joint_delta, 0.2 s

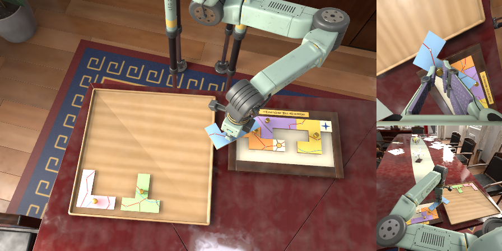R joints -73 97 75 121 76 98 68, 617 77 109, 0 -1 -100, -88 48 0, 13. Torso joints 580. Base. Camera 958 -44 1050, -36 -1 -93, -3 100 0

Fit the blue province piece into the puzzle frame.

R487510515464508496727494 B500500500
